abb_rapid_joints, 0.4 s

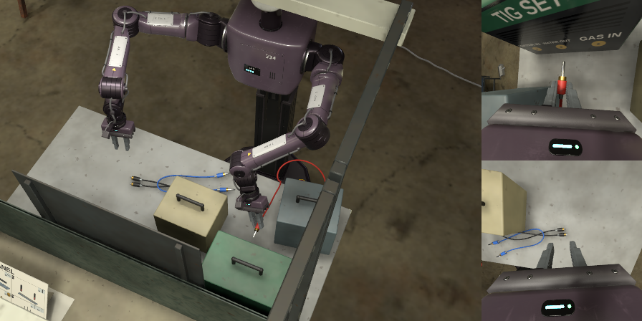R joints 112 73 -116 95 -73 5 102, 501 -419 278, 17 5 -98, 18 -98 -2, 31. L joints 91 10 -126 81 -71 -23 158, 558 148 137, 38 39 -84, -4 -90 -43, 17. Torso joints 876. Base. Camera 1442 405 2046, -50 -19 -85, -36 93 0
T_ROB_R: MoveAbsJ [111.7,72.9,-116.3,95.2,-73.5,4.6,101.6], vmax, fine, tool0;
T_ROB_R: g_MoveTo 31.4;
T_ROB_L: MoveAbsJ [90.6,9.5,-126.0,80.9,-70.7,-23.2,158.2], vmax, fine, tool0;
T_ROB_L: g_MoveTo 16.6;
Set_torso [876.1];
Set_base [0.0,0.0,0.0];

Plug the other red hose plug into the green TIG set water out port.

T_ROB_R: MoveAbsJ [112.0,72.9,-116.1,95.3,-73.9,4.8,101.6], vmax, fine, tool0;
T_ROB_L: MoveAbsJ [78.5,5.0,-123.7,62.5,-70.1,-29.9,147.8], vmax, fine, tool0;
T_ROB_L: g_MoveTo 0.4;
Set_torso [873.4];
